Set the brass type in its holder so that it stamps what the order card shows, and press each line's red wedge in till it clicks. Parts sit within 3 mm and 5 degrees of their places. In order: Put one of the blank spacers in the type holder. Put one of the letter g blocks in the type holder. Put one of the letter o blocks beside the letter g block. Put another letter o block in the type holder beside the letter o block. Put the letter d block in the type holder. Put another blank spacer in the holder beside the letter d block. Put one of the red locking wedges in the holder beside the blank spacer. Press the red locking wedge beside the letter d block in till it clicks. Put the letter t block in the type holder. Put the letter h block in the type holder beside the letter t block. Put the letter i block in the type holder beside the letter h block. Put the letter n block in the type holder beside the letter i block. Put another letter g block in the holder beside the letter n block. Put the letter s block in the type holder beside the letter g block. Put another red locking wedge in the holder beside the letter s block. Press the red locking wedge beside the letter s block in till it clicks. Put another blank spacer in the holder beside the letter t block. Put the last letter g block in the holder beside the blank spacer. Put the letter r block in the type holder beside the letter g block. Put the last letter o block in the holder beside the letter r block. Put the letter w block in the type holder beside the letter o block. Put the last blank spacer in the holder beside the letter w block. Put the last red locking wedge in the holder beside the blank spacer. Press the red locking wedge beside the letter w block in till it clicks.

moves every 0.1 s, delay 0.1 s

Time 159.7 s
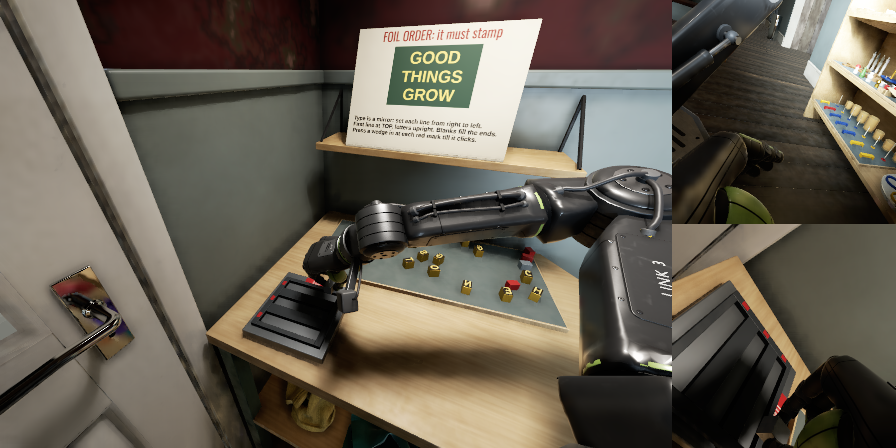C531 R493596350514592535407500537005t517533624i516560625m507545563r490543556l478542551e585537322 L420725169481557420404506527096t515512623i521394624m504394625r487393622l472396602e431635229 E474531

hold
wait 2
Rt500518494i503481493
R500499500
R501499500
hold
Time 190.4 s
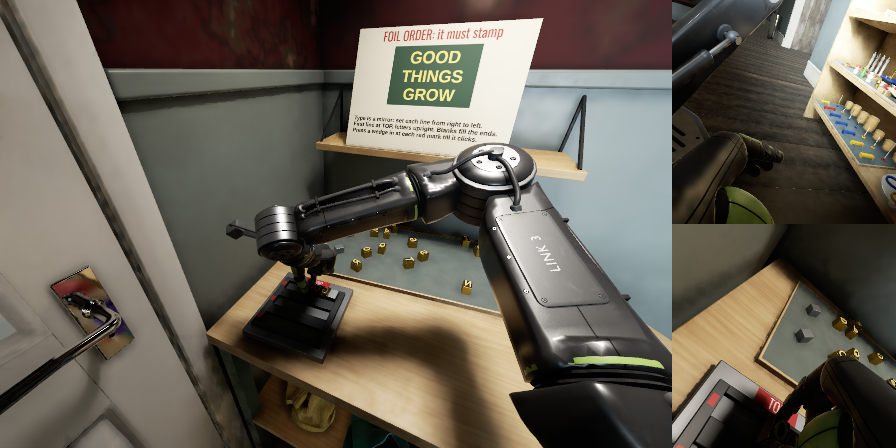C531 R482599356501600499537500593008t516532624i519564625m507545562r490543556l478542551e548533332 L421725169481557420404507527096t515512623i521394624m504394625r487393622l472396602e432635229 E474531

R497491501t502522492
Rt504524490i498474488
Rt506524490i502474489
R501499499
R501499499500501500500t508531486i496468484
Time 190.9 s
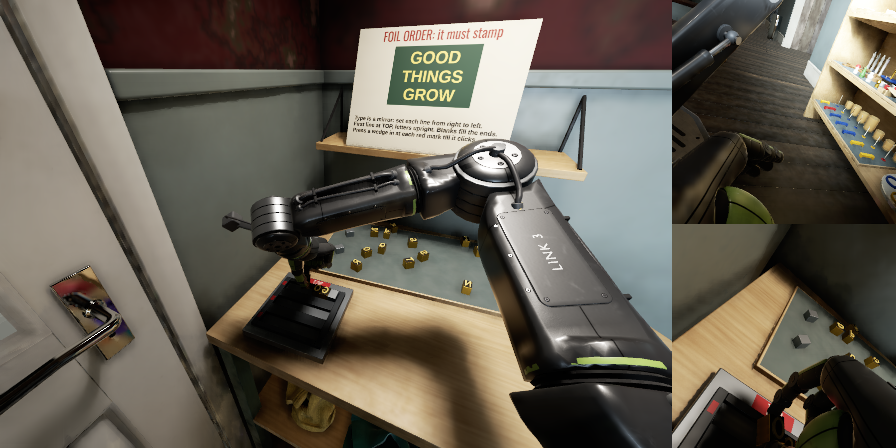C531 R482597356501600499537500593004t513534623i532561624m507545562r490543556l478542551e547532331 L421725169481557420404507527096t515512623i521394624m504394625r487393622l472396602e432635229 E474531

R501501498500506500500t511532485i490468482
R500503497500511500500t514531485i493467481e489499500
R500506497500509500500t515532485i502467483
R501507498t510530487i503473488
R502508499t502525490i504478491
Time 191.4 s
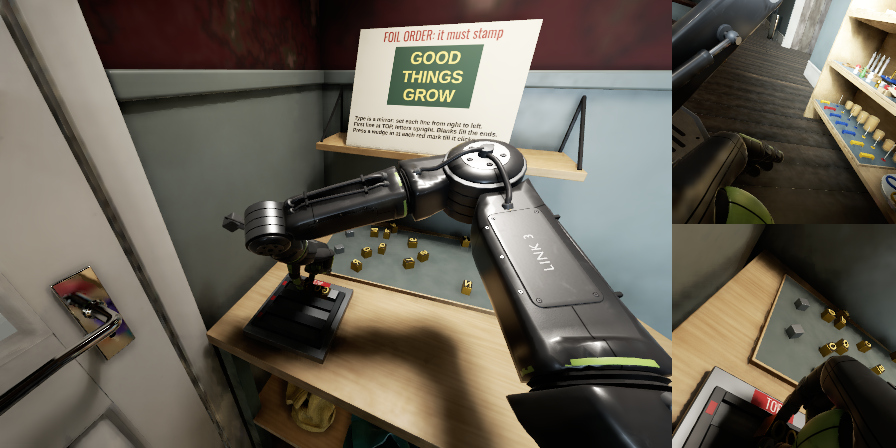C531 R482599356501600499548501588007t525532624i515563624m507545562r490543556l478542551e544533332 L421725169481557420404507527096t515512623i521394624m504394625r487393622l472396602e432635229 E474531

R503506499t495520493i503482493
R503504498t493517494i503483494
R504504498t492517494i503480493
R503505499t492520493i504476491
R503505499t493523491i505472488
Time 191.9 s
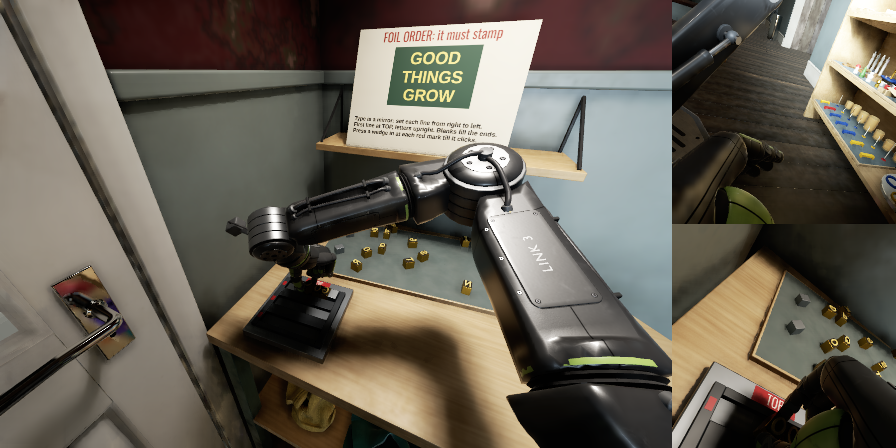C530 R483601356500600500548500588007t524534623i515565625m507545562r490543556l478542551e545533332 L421725169481557420404507527096t515512623i521394624m504394625r487393622l472396602e432635229 E474531

R502505499t494525490i506470487
Rt494526489i506469486
Rt494527489i506468485
hold
Rt493526489
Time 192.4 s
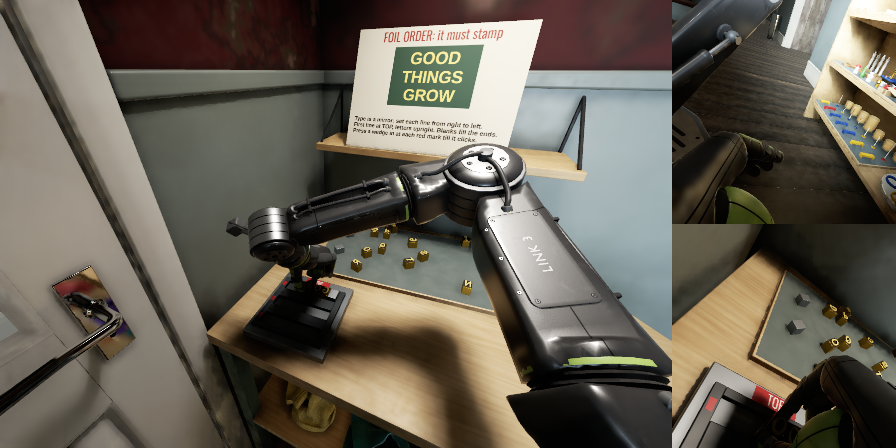C530 R483601356500600500548500588006t523534623i515565625m507545562r490543556l478542551e545533332 L421725169481557420404507527096t515512623i521394624m504394625r487393622l472396602e432635229 E474531

R503500499i506470486
R503497499t492525490i506470487
R503496500
R504496501
R503498501t499525490i505473489
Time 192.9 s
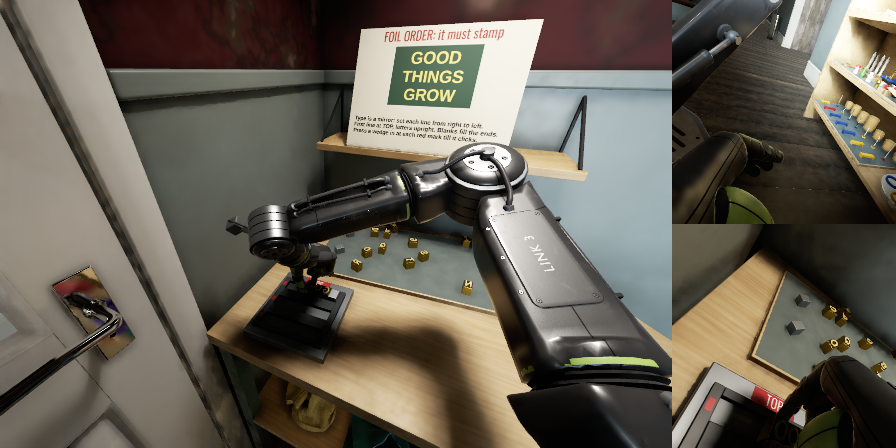C531 R483600356500600499547501588008t515531624i515563624m507545562r490543556l478542551e546533332 L421725168481557420404507527096t515512623i521394624m504394625r487393622l472396602e432635229 E474531

R503500500t501524491i504476490
R502503499t502523492i504478492
R502505499t502522492i504480492
R502505499t502521493
R502505499t502520493i503480492
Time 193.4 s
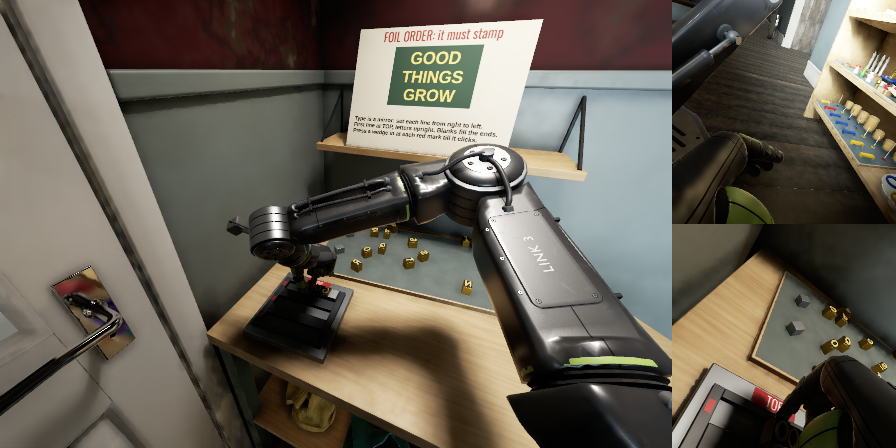C530 R483601356500600499548500588008t514531624i517564625m507545562r490543556l478542551e546534332 L421725169481557420404507527096t515512623i521394624m504394625r487393622l472396602e432635229 E474531

R502505499t503524491i503475490
Rt504528489i504471488
Rt504530487i504469485
Rt504531487i505468485
Rt504529488i505469486
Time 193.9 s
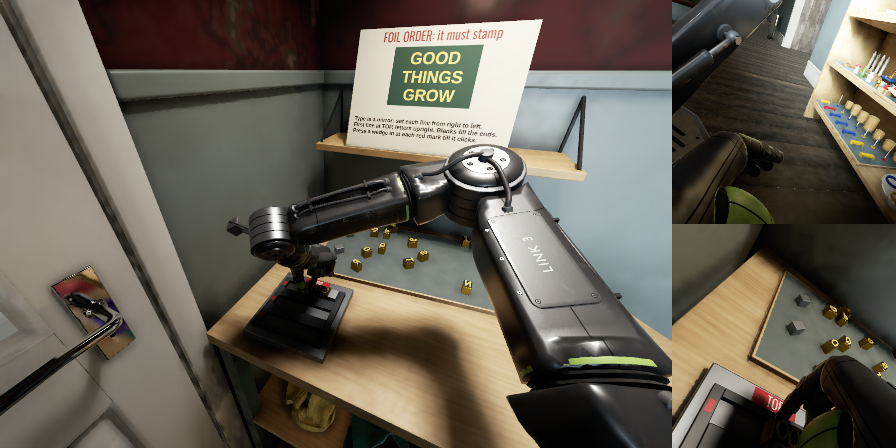C530 R483601356500600499548500588008t514532623i516564625m507545562r490543556l478542551e546534332 L421725169481557420404507527096t515512623i521394624m504394625r487393622l472396602e432635229 E474531

R502500499i504470486
R502495498t505528489i505471487
R500490499t504527489i503472487
R498487500
R499490500t504525490i504474489
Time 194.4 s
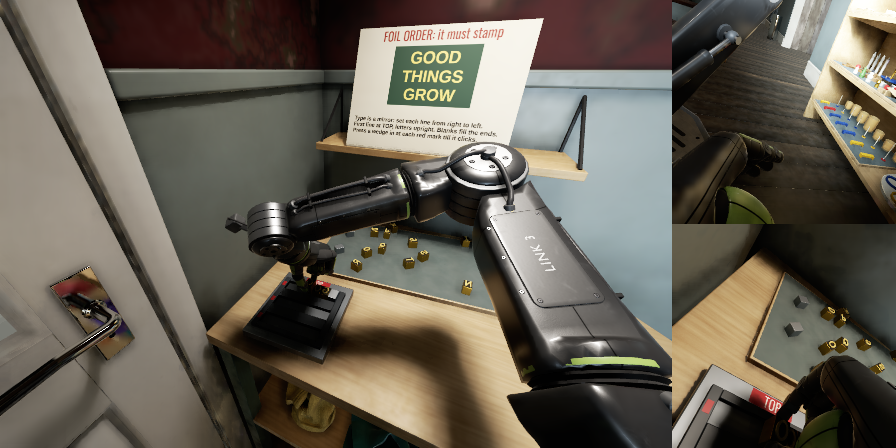C531 R482598356501600499548501588008t514531624i518564625m507545562r490543556l478542551e545532331 L421725168481556420404507527096t515512623i521394624m504394625r487393622l472396602e432635229 E474531

hold
Rt506528489i499472487
Rt510532486i495469484
Rt513533485i496468483
Rt514533486i501468484
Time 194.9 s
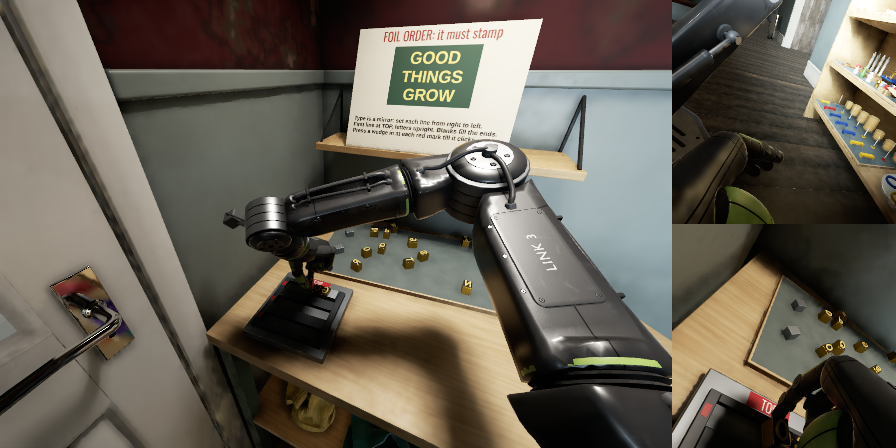C531 R482597356501600499548501588008t512531624i518563625m507545562r490543556l478542551e545532331 L421725169481557420404507527096t515512623i521394624m504394625r487393622l472396602e432635229 E474531

R500499500t512530487i503472487
R500500500t506527489i503477490
Rt501523492i503480493
Rt497520493i503482494
Rt497519494i503483494
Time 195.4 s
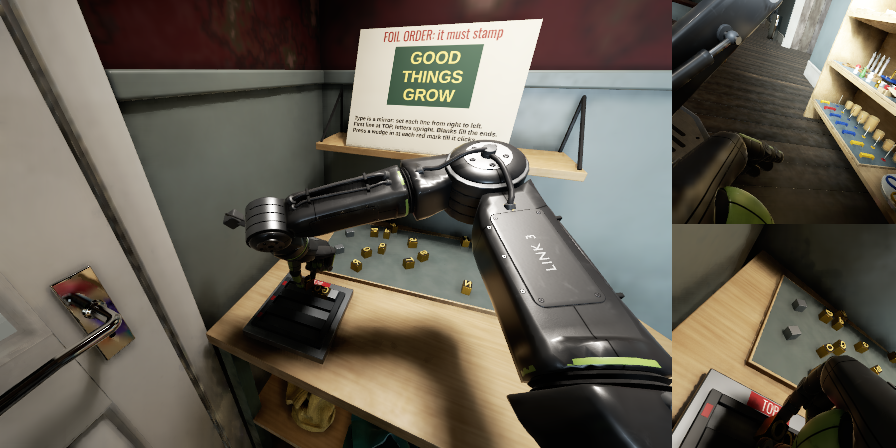C531 R482597356501600499548501588008t521531624i515563625m507545562r490543556l478542551e545532332 L421725168481557420404507527096t515512623i521394624m504394625r487393622l472396602e432635229 E474531

Rt497518494i503483494
R500499500500496500500i503484494e503498499
R501500500500489500500i503483494e509497498
R502502500500487500500t499520493i503481493
R501504500500490500500t500523492i504477491
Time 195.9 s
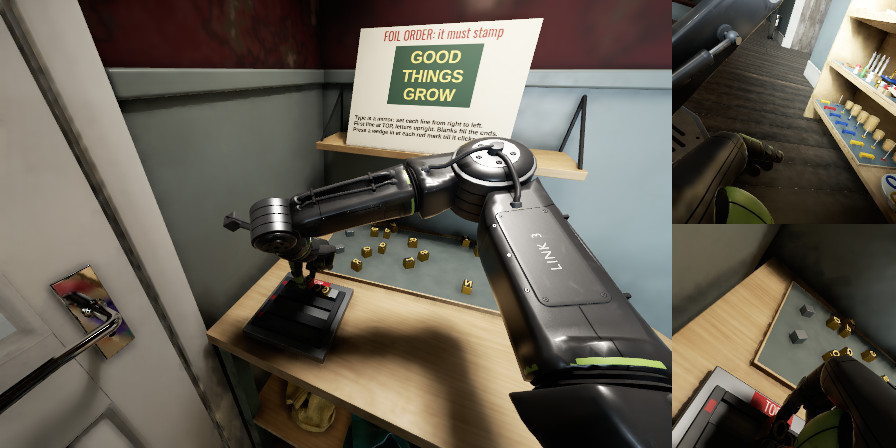C531 R482597356501600499536501593009t518531624i515564625m507545562r490543556l478542551e548531331 L421725169481557420404506527096t515512623i521394624m504394625r487393622l472396602e432635230 E474531

R501505500500494501500t500525491i504476490
R500506500
R501505499
R502504498
R503503498
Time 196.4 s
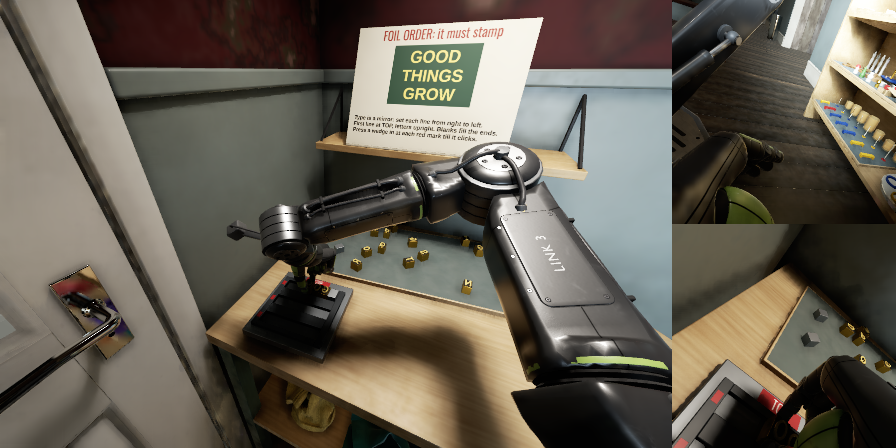C531 R483600356500600499531501595008t518531624i515564625m507545562r490543556l478542551e550533332 L421725169481557420404507527096t515512623i521394624m504394625r487393622l472396602e432635230 E474531

R503503498t500523491
R502502499
R501501499
R501501499t500523492i504477491
hold
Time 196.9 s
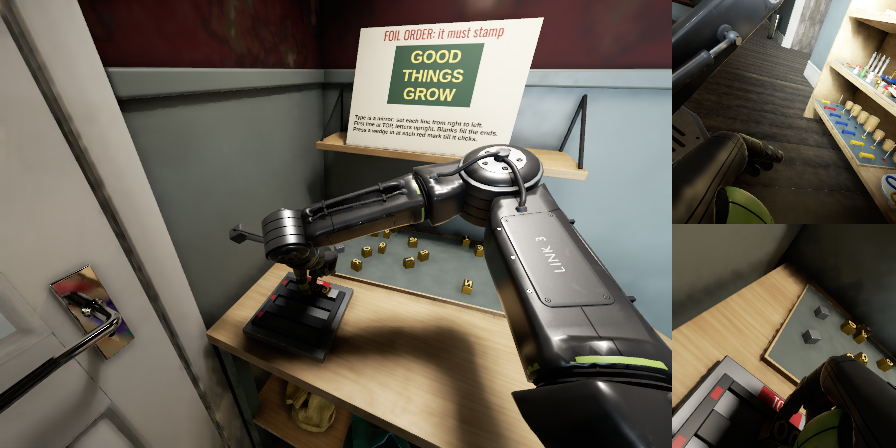C531 R483602356500600499531501595008t517531624i515564625m507545562r490543556l478542551e550534332 L421725168481557420404507527096t515512623i521394624m504394625r487393622l472396602e432635230 E474531

hold
R501499499t500518494i503482494
Rt500506498i501494498
R501498499t500499500i500501500
R502496499t500497500i500503500
R502488500t500497500i500503500
R504480504501499500500
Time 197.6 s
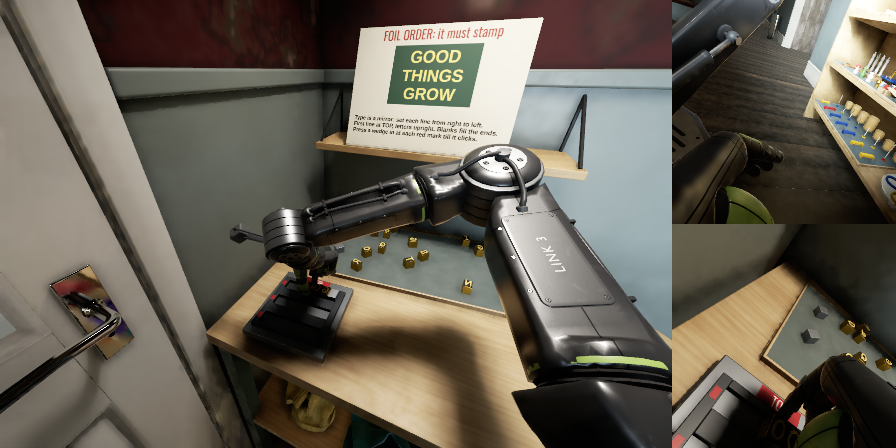C531 R484600356500600499531501595013t517528624i515567625m507545562r490543556l478542551e551533331 L421725168481557420404507527096t515512623i521394624m504394625r487393622l472396602e432635230 E474531

R512479517t500497500i500500501m500500501r500499501l500500501
R522482532500498500500t499497500m500499505r500498503l501498503e525495495
R532488545500496500500i500500501m500498507r500497504l501497504
R538492552500496500500t498499500i500501500m500497505r500499506l500499504
R540496554500496500500m500498504r500499505l500499502
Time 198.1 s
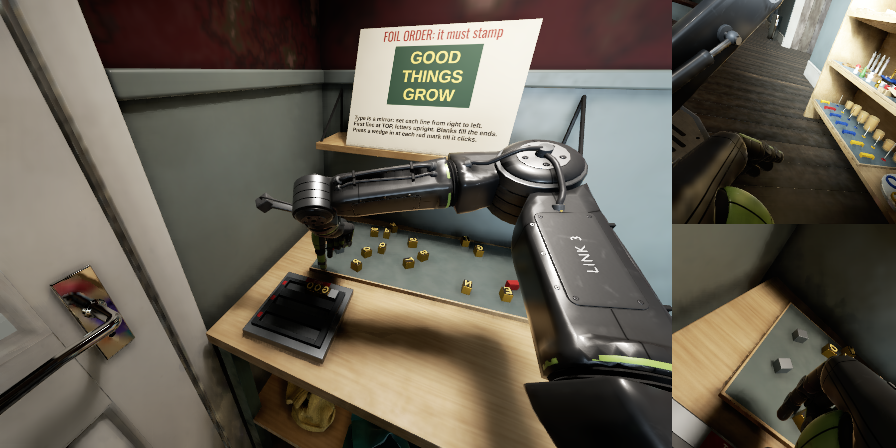C531 R496592374501600499527501596016t516525624i515568626m507543569r490540561l478540555e564533329 L421725169481557420404507527096t515512623i521394624m504394625r487393622l472396602e432635230 E474531

R539498554500496500500m500499503r500499503l500500502e523509496
R538498554501496500500r500500502e516508497
R537499554501496500500m500500502r500500502l500500503e510511500
R534502550501496500500l501500502e504511502
R529504544501496500500m499501502r500500502e499509503
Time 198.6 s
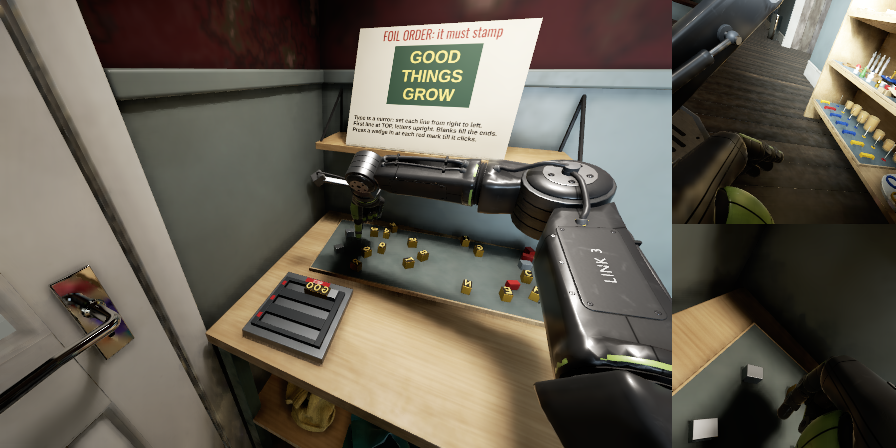C531 R517592403501600498519502598016t515525624i515569626m507542572r490540565l478539558e571539329 L420725168481556420404506527096t515512623i521394624m504394625r487393622l472396602e431635229 E474531

R524505536501497500500l501500501
R519505528501498500500
R512507519m500501501
R506508511501499500500m500501501
R502505505
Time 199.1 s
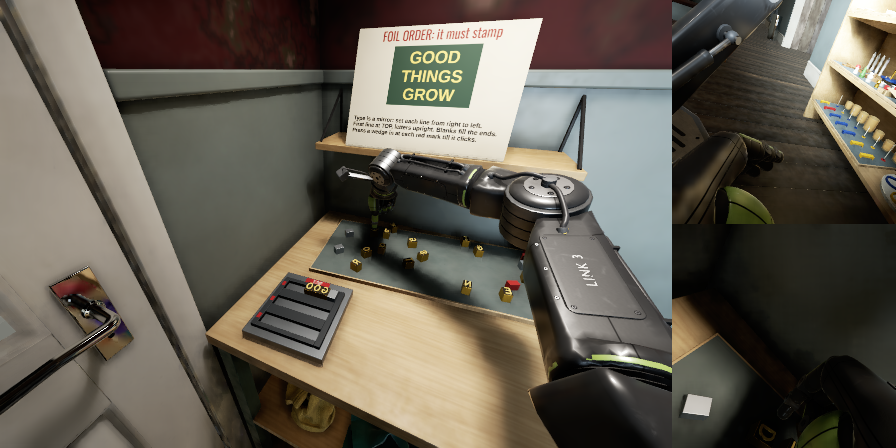C531 R526597417501600499515501599016t515525624i515569626m506543574r490540566l479539559e568544331 L420725168481556420404507527096t515512623i521394624m504394625r487393622l472396602e431635229 E474531

hold
hold
hold
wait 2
R500498498
R499497498
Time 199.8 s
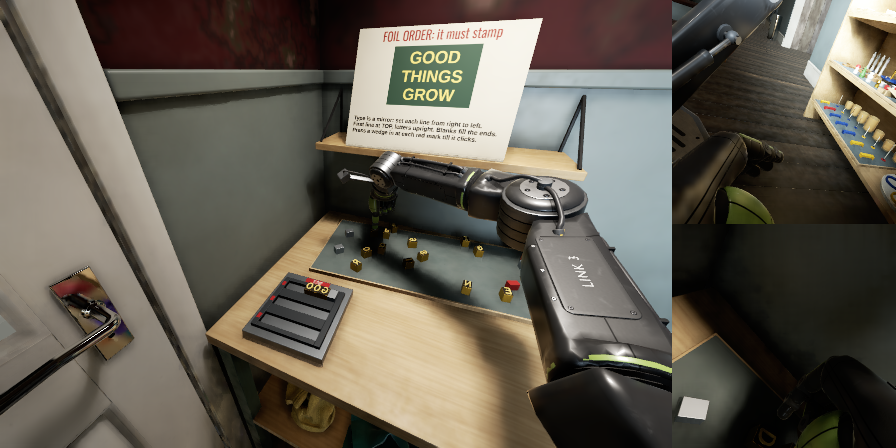C531 R526597417501600499515501599017t515525624i515569626m506543574r490540566l479539559e568544331 L420725168481556420404506527096t515512623i521394624m504394625r487393622l472396602e431635229 E474531

hold
R499498499
hold
R500500499
R500508499
R500515498
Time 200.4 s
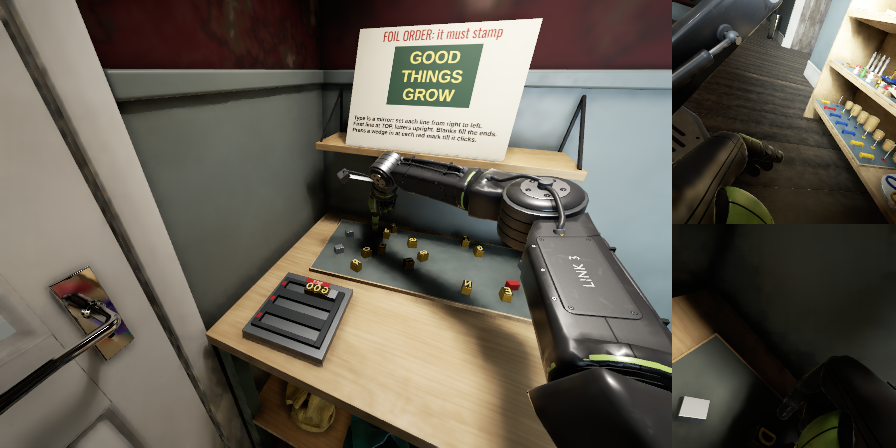C531 R526598417501600499515501599017t515525624i515569626m506543574r490540566l479539559e568544331 L420725168481556420404506527096t515512623i521394624m504394625r487393622l472396602e431635229 E474531

R500516498
R500511499
hold
R499500499
hold
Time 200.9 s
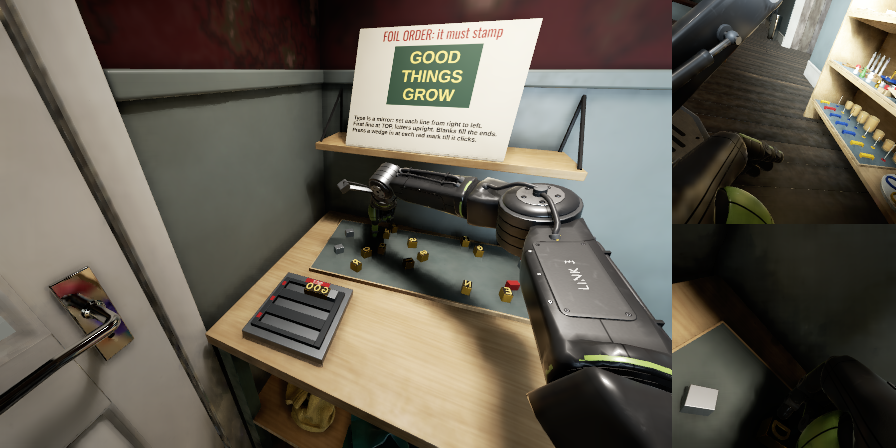C531 R526604417501600499515501599017t515525624i515569626m506543574r490540566l479539559e569547331 L420725168481556420404506527096t515512623i521394624m504394625r487393622l472396602e431635229 E474531

hold
R500499499t500510500i500494500
hold
Rt500505500i500494500
Ri500496500
Rt501509497i502489497m500500499r500500499
Rt502521492i504478491m500500497r500500497l500500498
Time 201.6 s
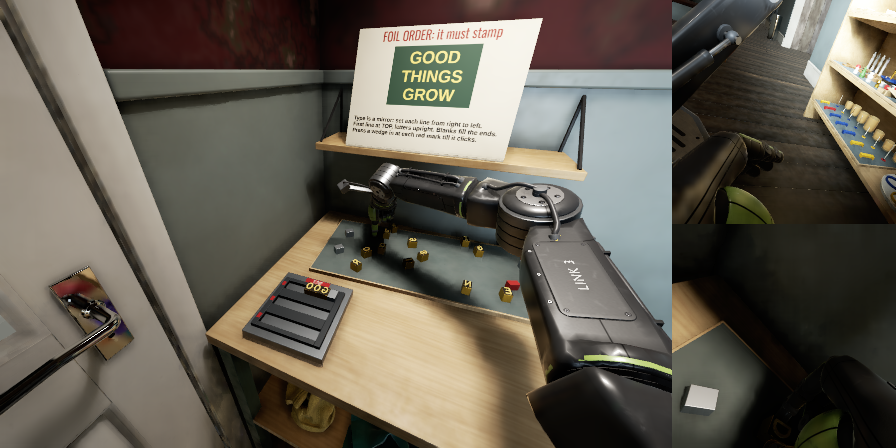C531 R526604417501600499515501599007t515531624i515563626m506543574r490540566l479539559e569547331 L420725168481556420404506527096t515512623i521394624m504394625r487393622l472396602e431635229 E474531

Rt503530487i505471486
Rt503528488i504473487m500500497r500500497l501500497
Rt504529488i504472487m500500497r500500497
Rm500500497r500500497l501501498
Rt505527489i503474488m500500497r500500497l500500498
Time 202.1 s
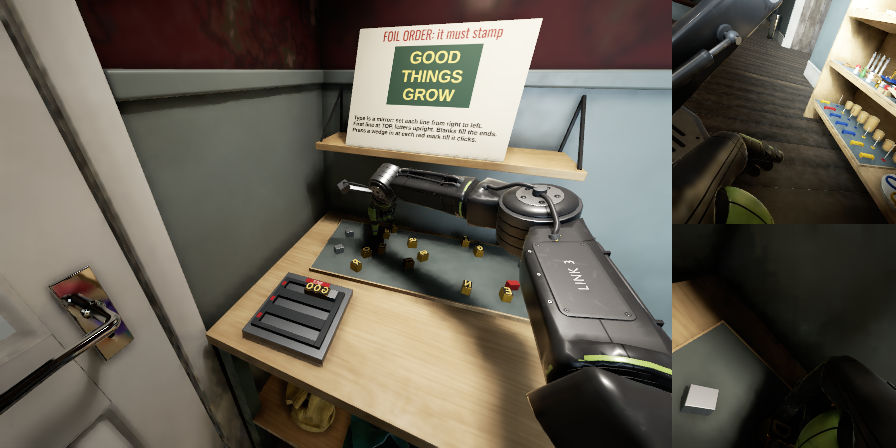C531 R526604417501600499515501599003t514534624i517560625m506544569r490540562l479539556e569547331 L420725168481556420404506527096t515512623i521394624m504394625r487393622l472396602e431635229 E474531

Rt505525490i503476489m500500497r500500497l500500498
Rt505523491i503478491m500500497l500500498
R499494498t504521492i502480491m500500497r500501497l500501498
R499486498t504520493i500480492m500500497l500501498
R499478494500504500500t504520493i502481493m500501498
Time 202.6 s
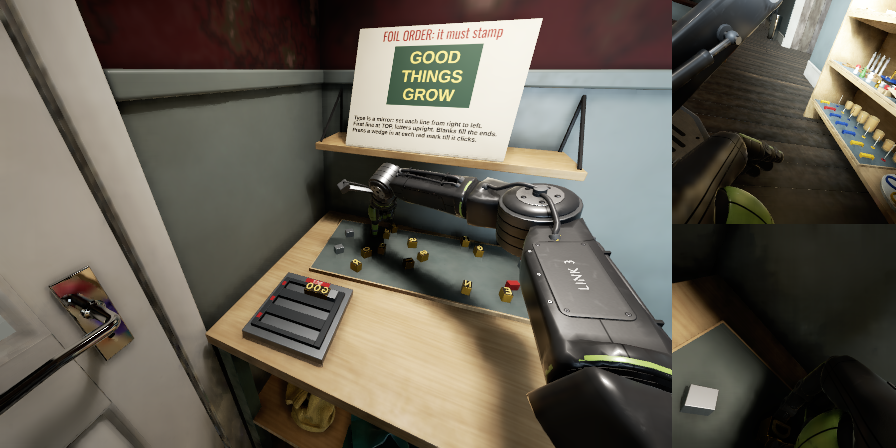C531 R526603417501600499515501599003t515534624i516561625m506544565r490540558l479540553e569546331 L420725168481556420404506527096t515512623i521394624m504394625r487393622l472396602e431635229 E474531

R500474487500511500500r500501499l500501499e501484496
R501476481501516500500t503519493m500501499l500501499e503483495
R502482477501518500500r499501499e503486496
R503488477500519500500
R503491477499519500500
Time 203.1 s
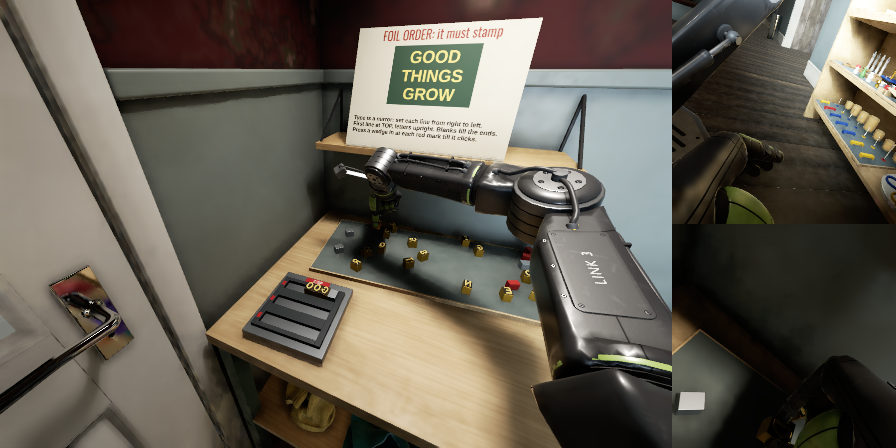C531 R527592409500600500538500592004t516534624i515561625m506545563r490542556l478542551e571539329 L420725169481557420404506527096t515512623i521394624m504394625r487393622l472396602e432635230 E474531

R502494477499519499500t502518494i503482493r500502499
R501496476499518499500
R501498476500518500500
R501499477500519500500
R502501477499519500500e495495500
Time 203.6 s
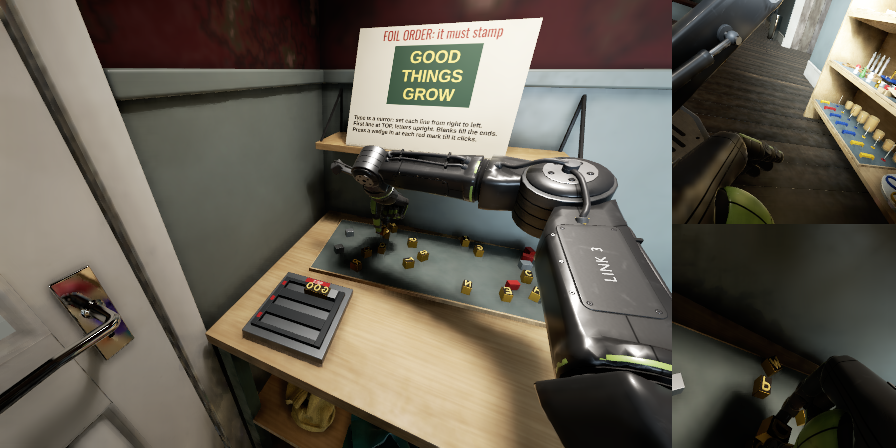C531 R528590397500600500568500574004t516534624i515561625m506545563r490543556l478542551e570537328 L420725168481556420404506527096t515512623i521394624m504394625r487393622l472396602e432635230 E474531

R501503477499518500500
R501504478500518499500
R501506478500518499500
R501510479499518500500
R500515480499516500500
